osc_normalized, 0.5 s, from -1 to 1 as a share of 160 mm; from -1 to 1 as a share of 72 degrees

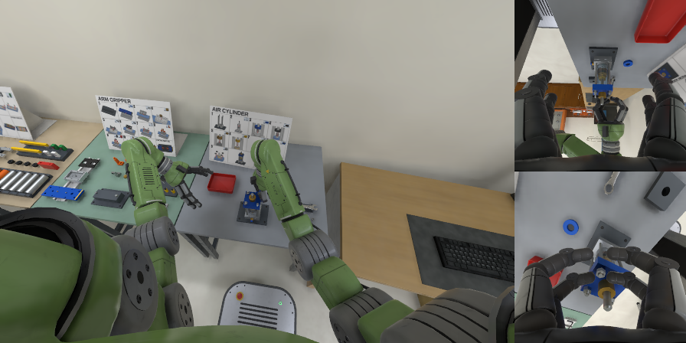R 492 42 152, 0 1 -100, -87 -50 0, 15, tips 18 -15 130, 18 16 131, -18 16 130, -18 -15 131. L 449 281 201, 0 -65 -76, 100 0 0, 126, tips 18 74 147, 18 -74 147, -18 -74 147, -18 74 147. Base. Camera 106 12 838, 58 8 -81, 14 -99 0

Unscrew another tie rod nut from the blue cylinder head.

[-0.019, -0.008, 0.001, 0.000, -0.002, -0.149, 0.75, 0.000, 0.000, 0.000, 0.000, 0.000, 0.000, 0.000, 0.000, 0.000, 0.000, 0.000, 0.000, 0.000, 0.000, 0.000, 0.000, 0.000, 0.000, -1.00, 0.000, 0.000, 0.000, 0.000, 0.000, 0.000, 0.000, 0.000, 0.000, 0.000, 0.000, 0.000, 0.000, 0.000, 0.000]
